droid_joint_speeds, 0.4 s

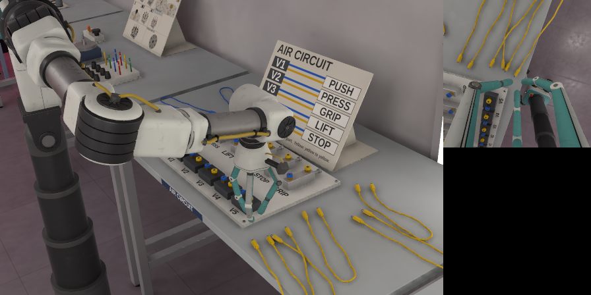R joints 16 83 -34 102 -94 71 20, 390 -418 103, 2 14 -99, -99 10 0, 23, tips 0 -18 200, 15 9 200, -15 9 200. Torso joints 520. Base. Camera -86 -1457 902, 32 82 -48, 91 -40 -7

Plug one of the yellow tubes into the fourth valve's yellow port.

[-0.06, -0.15, -0.08, -0.13, -0.14, -0.12, -0.02, 0.98, 0.000, 0.021, -0.009, -0.028, -0.015, -0.009, 0.028, -0.015, -0.009, 0.000, 0.000, 0.000, 0.000]
